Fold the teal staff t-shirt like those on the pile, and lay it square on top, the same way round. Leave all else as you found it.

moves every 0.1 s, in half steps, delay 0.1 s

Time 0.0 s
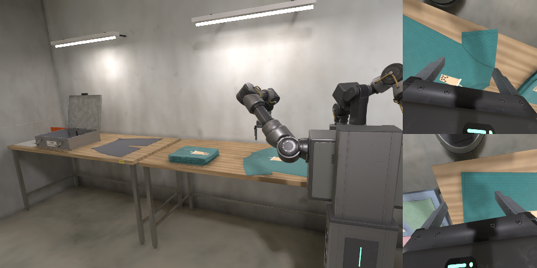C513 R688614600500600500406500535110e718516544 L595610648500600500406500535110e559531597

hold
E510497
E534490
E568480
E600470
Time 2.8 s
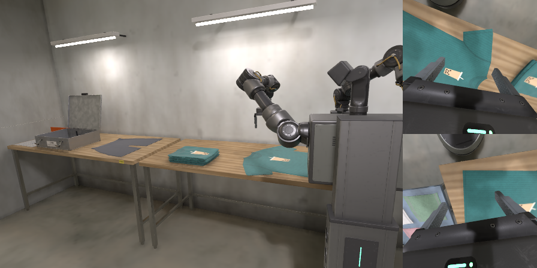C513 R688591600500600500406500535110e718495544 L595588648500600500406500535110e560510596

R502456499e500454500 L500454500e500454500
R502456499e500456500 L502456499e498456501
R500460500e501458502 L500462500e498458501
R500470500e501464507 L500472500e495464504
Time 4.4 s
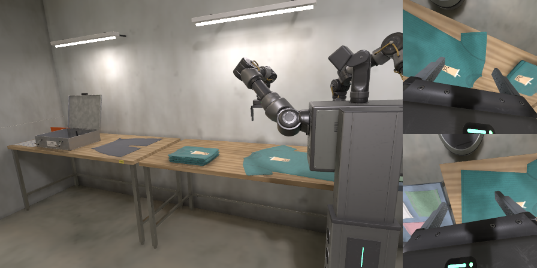C513 R681581603500600500404500529110e715484549 L586577644500600500404500529110e553499591

R497498500 B502500546
R497500499 B502500552
R497500499 B503500558
B503500564
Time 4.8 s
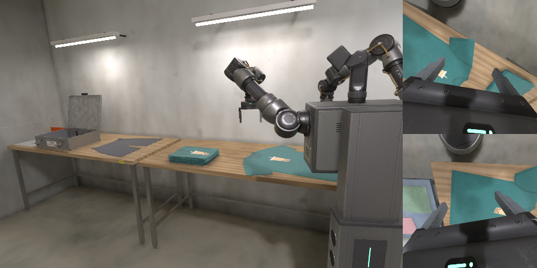C513 R664581607500600500401500514110e706484560 L563577634500600500401500514110e539499576

L497498499 B503500569
B503500573
B503500577
B503500580
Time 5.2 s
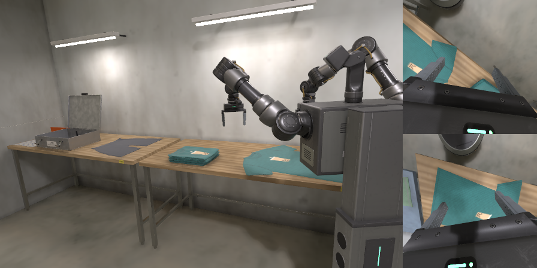C513 R639581609500600500400500492110e690484571 L535577613500600500400500492110e524499552

R500500500 L501500498 B503500583
B503500584
B503500584
B504500585
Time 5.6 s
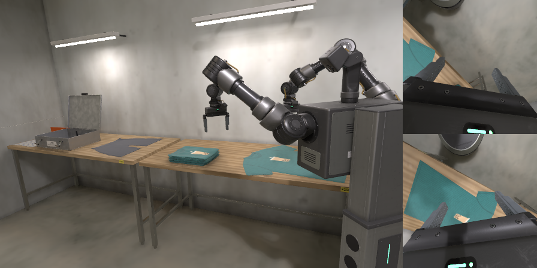C513 R611581604500600500405500468110e670484581 L509577582500600500405500468110e513499520

B504500583
B503500582
B503500579
B503500578
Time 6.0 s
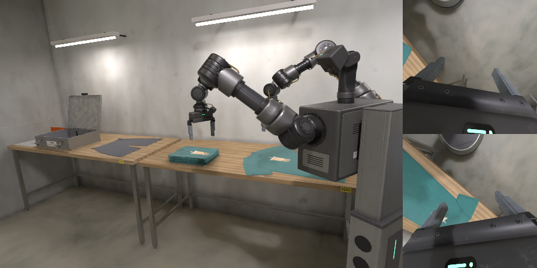C513 R585581593500600500416500446110e648484584 L492577547500600500416500446110e511499488

B503500572
B503500568
B503500562
L501498503 B502500557
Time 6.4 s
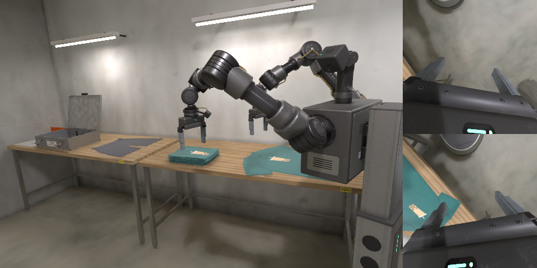C513 R566581579500600500429500430110e629484583 L484577515500600500429500430110e515499461

B502500550
B502500543
L501500503 B502500537
R502500504 B501500529
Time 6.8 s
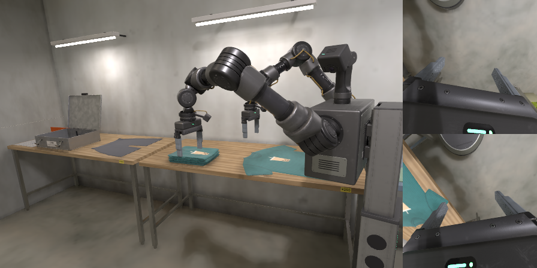C513 R556581568500600500439500421110e618484581 L483577494500600500439500421110e521499444

B501500521
L502498504 B501500513
hold
B505500501
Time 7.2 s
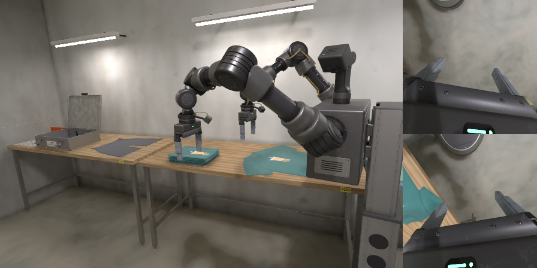C513 R553581564500600500443500418110e614484580 L483577487500600500443500418110e523499439

B515500500
B526500500
B536500500
B546500501
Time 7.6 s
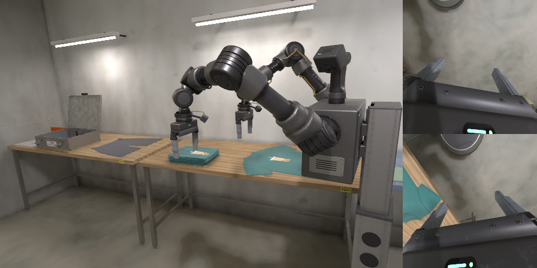C513 R545581570500600500442500418110e606484586 L475577493500600500442500418110e515499445

B553500501
B560500501
B564500501
B567500500
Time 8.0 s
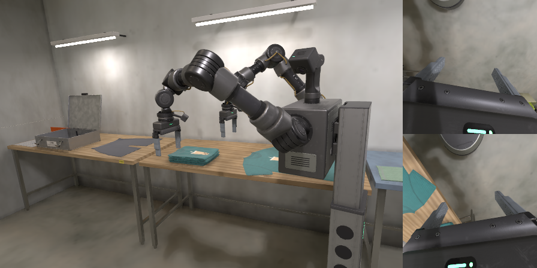C513 R525581585500600500443500418110e586484600 L455577507500600500443500418110e495499459

R499500502 B569500500
B568500500
B566500500
B561500500
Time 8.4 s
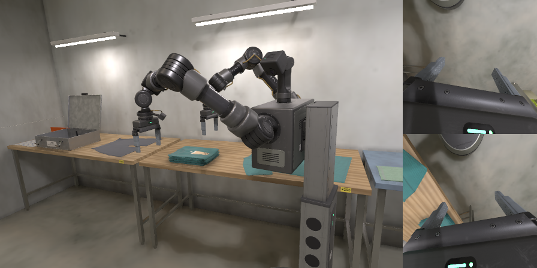C513 R500581602500600500442500418110e562484617 L430577524500600500442500418110e471499476

B555500500
B548500500
B539500500
B529500500
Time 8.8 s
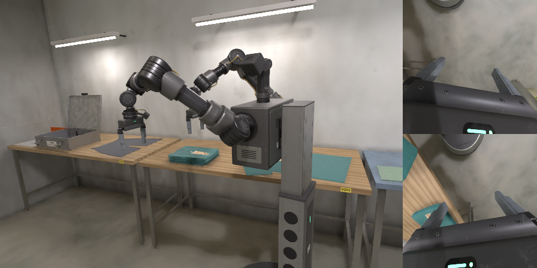C513 R483581614500600500442500418110e545484629 L413578536500600500443500418110e454499488

B520500500
hold
B502500497
B500500490
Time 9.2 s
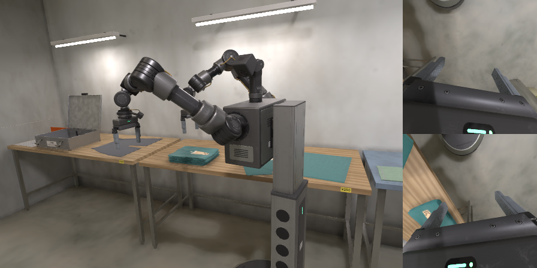C513 R479581617500600500442500418110e540484632 L409577539500600500443500418110e450499491

B500500482
R499502504 B500500475
L497502508 B501500468
B501500462
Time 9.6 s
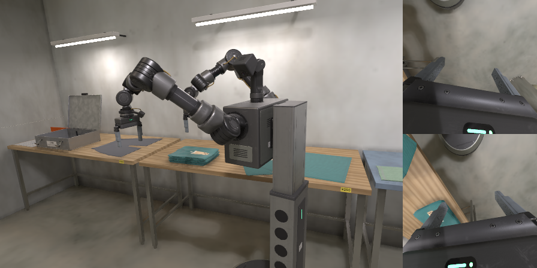C513 R483581623500600500437500422110e546484634 L408577550500600500437500422110e446499500

R503500502 B501500456
L504498500 B501500451
L504498502 B502500445
B502500439
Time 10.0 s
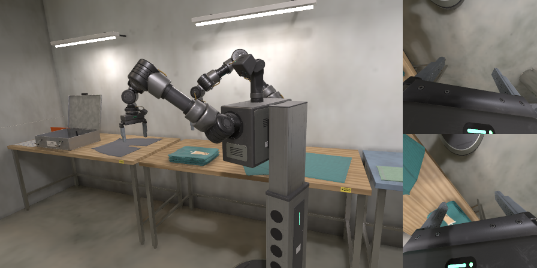C513 R495581635500600500426500432110e558484638 L410577575500600500426500432110e439499520

B502500435
B503500430
L502498501 B503500427
R502498501 B502500422
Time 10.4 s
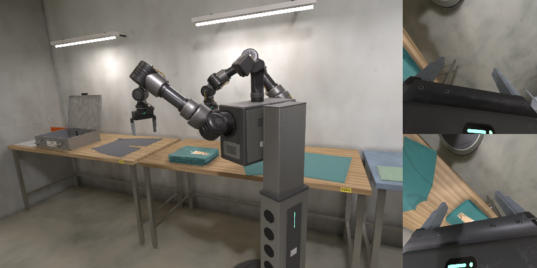C513 R513581651500600500414500449110e575484640 L417577609500600500414500449110e435499548

B502500419
B503500417
B503500416
R502500500 B503500414
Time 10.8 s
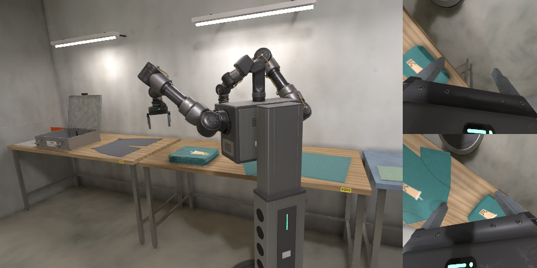C513 R538581663500600500404500471110e596484637 L435577646500600500404500471110e437499583

B503500415
L502498500 B503500413
B503500415
B503500417
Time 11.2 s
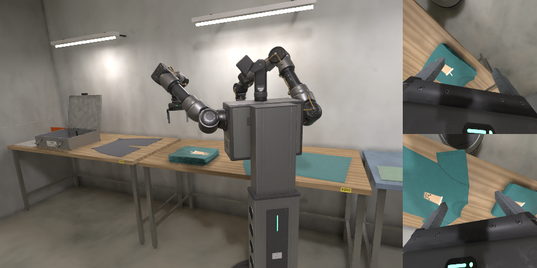C513 R567581669500600500400500497110e616484629 L463577679500600500400500496110e449499618

B503500419
L499500498 B503500420
B502500423
B502500427
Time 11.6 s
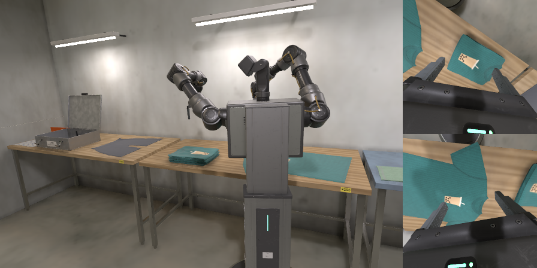C513 R594581668500600500402500520110e632484618 L495577702500600500402500520110e467499645

B503500431
B503500436
L499500498 B502500442
R497500500 B501500447
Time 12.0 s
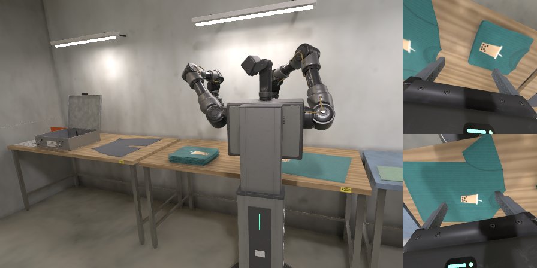C513 R616581663500600500408500538110e643484606 L525577715500600500408500538110e487499665

B502500453
L497498497 B502500460
L497500500 B501500466
R499500501 B501500472
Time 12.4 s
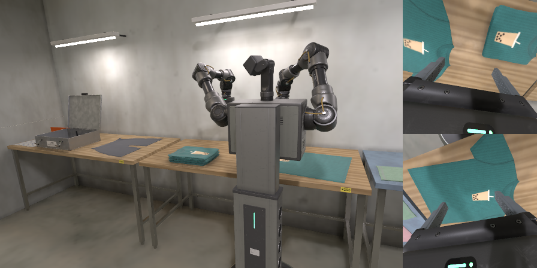C513 R628581657500600500413500550110e649484597 L545577719500600500413500550110e501499675

B501500480
B500500487
R497500500 L496500499 B500500494
hold
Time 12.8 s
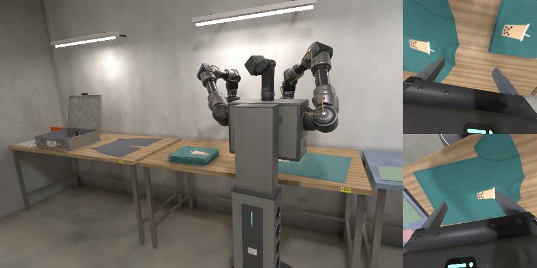C513 R633581654500600500416500554110e651484594 L552577720500600500416500554110e506499678

hold
hold
hold
hold
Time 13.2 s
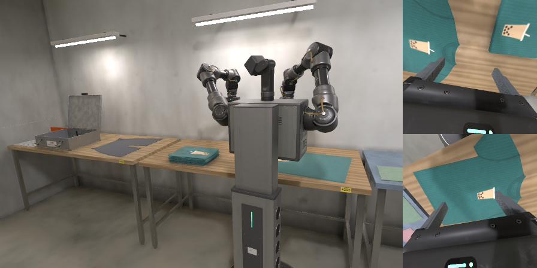C513 R632581655500600500416500554110e651484594 L552577721500600500416500553110e506499678

hold
E488502
E464506
E432512
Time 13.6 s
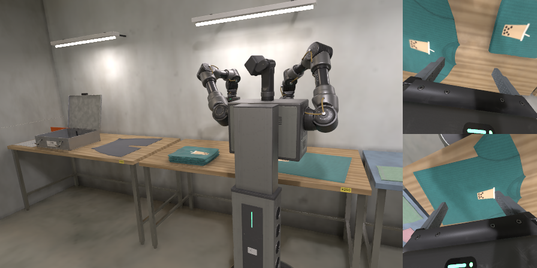C513 R632581654500600500415500553110e651484594 L551577721500600500415500553110e506499678

E399518
E373523
E356527
E351528
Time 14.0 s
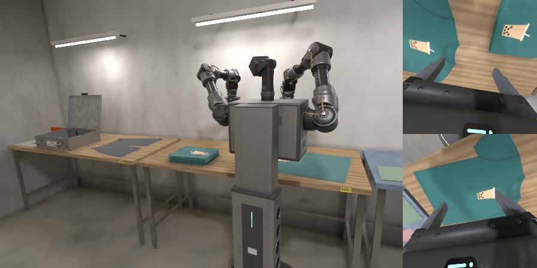C513 R632581654500600500415500553110e651484594 L552577721500600500415500553110e506499678

E358526
E375523
E404517
E440511
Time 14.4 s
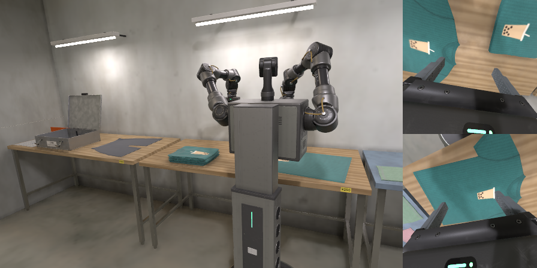C513 R632581655500600500415500553110e651484594 L552577721500600500415500553110e506499678

hold
hold
hold
hold
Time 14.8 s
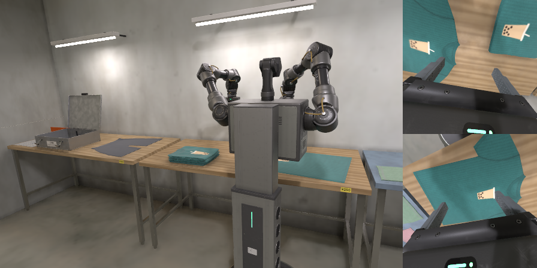C513 R632581654500600500416500553110e651484594 L552577721500600500415500553110e506499678

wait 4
L494496501500498500500
L485494502502496499500
L477490504503494498500
L468486505502492496500
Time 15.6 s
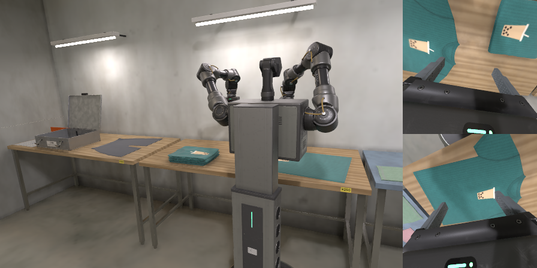C513 R632581655500600500415500553110e651484594 L550577721500600501415500552110e503499677

L459482505502490496500e467492482
L452480505504488495500e459492477
L446480503503488494500e452494472
L441480502503486494500e445500472
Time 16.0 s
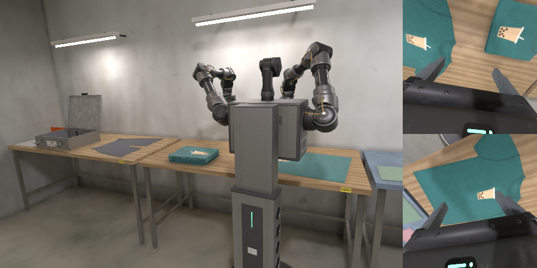C513 R632581655500600500415500553110e651484594 L542573722503600503411502546110e495498673

L434480501504484491500e438502469
L428484500503482489500e430506466
L425488494502482487500e426512464
L425492490502482487500e425520462
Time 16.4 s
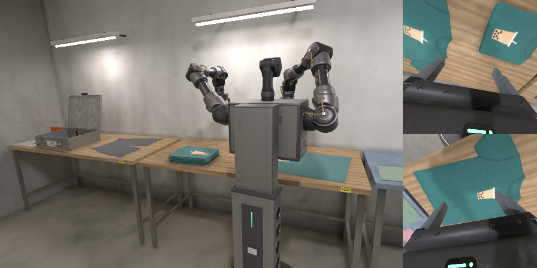C513 R632581655500600500415500553110e651484594 L529570722510599506407507536110e482499666

L426500487501482486500e423528461
L428506483500482484500e423534461
L436514481496482481500e424542463
L443524477495484480500e426552467
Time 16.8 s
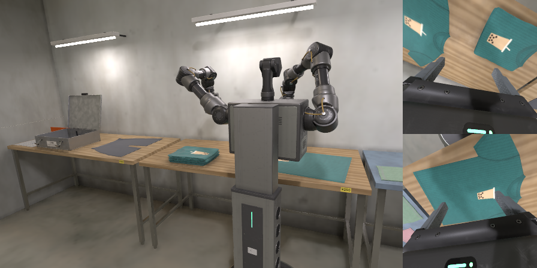C513 R632581654500600500415500553110e651484594 L514570719520598508405517525110e467506659

L454532476494486478500e428562470
L465538476493488476500e432570474
L479544475492492474500e441576481
L495548475492496474500e449584488
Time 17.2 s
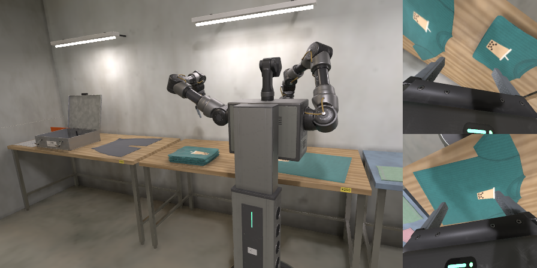C513 R632581654500600500415500553110e651484594 L506576715534594507407533515110e453519653

L512550477491500475500e459588496
L528552477491504475500
L544562480492510474500
L559582482497522479500e492604530
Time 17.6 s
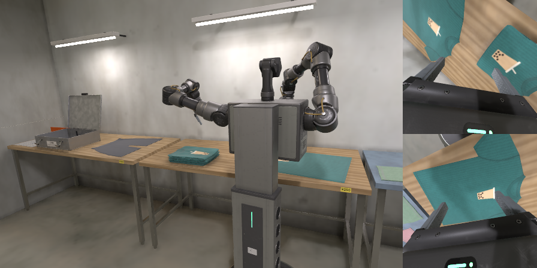C513 R632581654500600500415500553110e651484594 L509587710550586501414550513110e446537653

L576600484501534481500e508606546
L592606484504542484500e525600559
L605600479508546486500e539590563
Re499498498 L618586472512550489500e550578568
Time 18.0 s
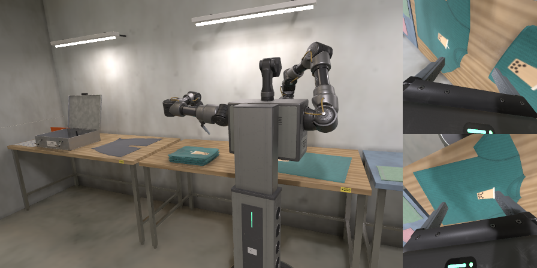C513 R632581655500600500415500553110e651484594 L524606707560579489427560532110e450557664

L622574464513552490500e562564573
L626560462517556490500e573548576
L623552457519558494500e582532575
L616544457522558494500e585514571
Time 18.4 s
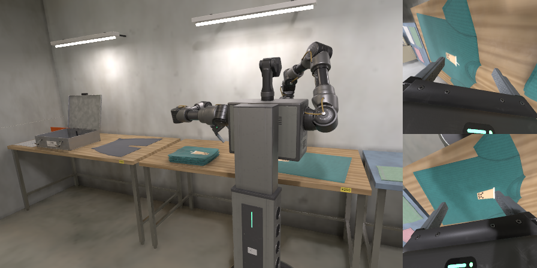C513 R632581654500600500415500553110e650484594 L548620700559577475448560561110e463567678

L604534456524558498500e590498568
L591528457525556499500e590488561
L578522460527556503500e595476556
L565520465528554505500e592462551
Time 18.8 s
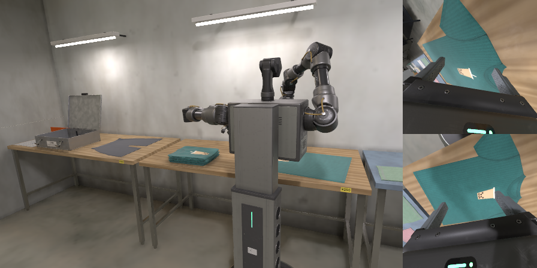C513 R632581655500600500416500553110e650483594 L568627692548581466479548585110e481566691

L551516473529552506500e587452543
L537514481528548509500e582448534
L526510490528546509500e577440525
L516508496529544511500e571436519
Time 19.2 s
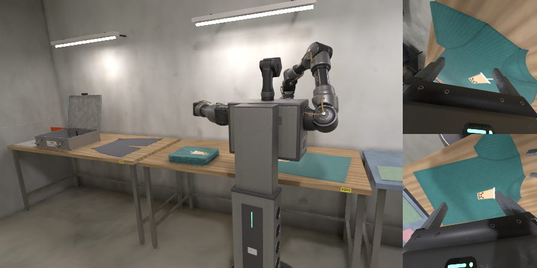C513 R632581655500600500416500553110e650484594 L578630688532590469509530595110e498556698

L508504502528540512500e567434512
L501500509526536513500e561436506
L495498515526532513500e556438500
L490494519524530514500e549438497
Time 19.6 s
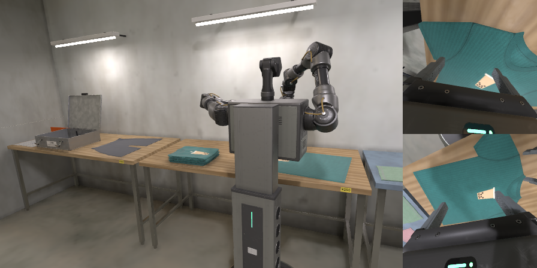C513 R632581655500600500415500553110e650484594 L579631688517596479532514593110e510543700

L489494520521526513500e545444495
L487492521519522512500e539448492
L487490521518520511500e532454491
L487490521515516510500e529460490
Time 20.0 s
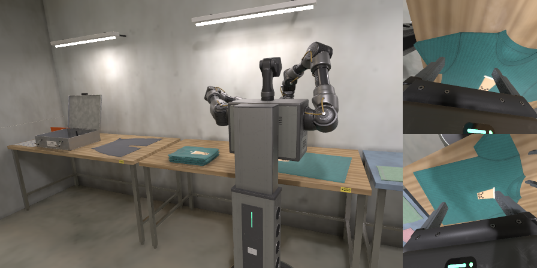C513 R632581654500600500415500553110e650484594 L577630692506599491548505588110e518533698

L489490518512512509500e521468493
L490494515510508506500e517476493
L494494510506506503500e510482494
L496496505504504502500
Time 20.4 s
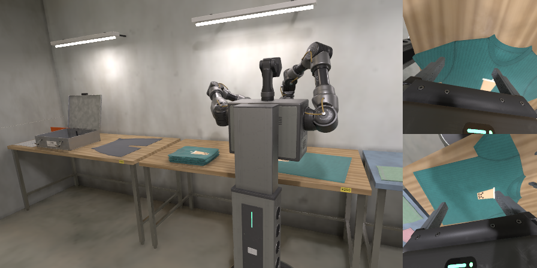C513 R632581654500600500415500553110e650484594 L575628696501600499554500584110e521527697

hold
L498500501
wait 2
R503502498
R516508488500506500500 L500504500
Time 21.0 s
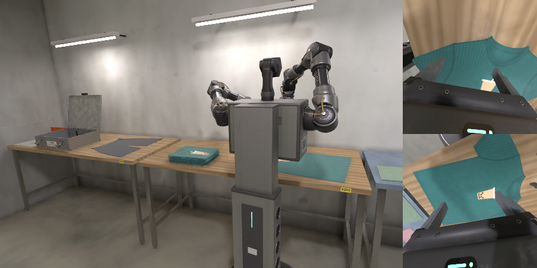C513 R632581655500600500415500553110e650484594 L574628696500600500555500583110e521527697

R535518477500512500494 L500508500500500500494e499518505
R551526468500518500500 L502512499e493524508
R561532462500522500490e559508487 L502514499500500500490e495524507
R567538459500524500500e581518488 L500516500e499518505
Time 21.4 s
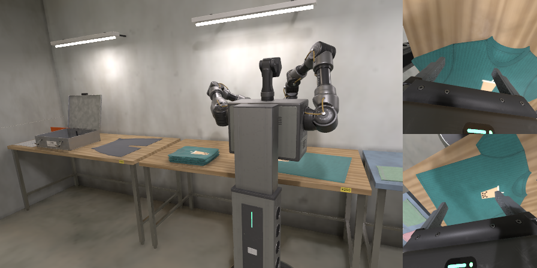C513 R639585650500600500420500561100e658484592 L574630696500600500555500583100e521531698

R572542456500526500495e594526487 L500516500500500500495
R575544454500530500500e605538486 L500518500
R578548451500532500494e610550483 L500522500500500500494
R580552450500534500500e611560480 L500522500
